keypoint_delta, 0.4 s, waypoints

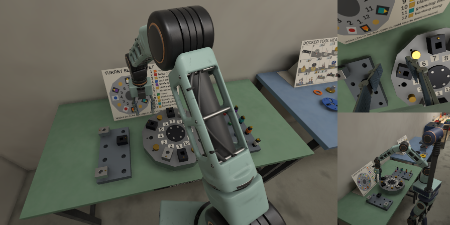R -123 594 530, 0 100 0, 98 0 20, 66. Base. Camera 724, 0 76 65, 100 0 0

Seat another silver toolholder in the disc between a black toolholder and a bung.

R367525462499499500499500500 B500500500
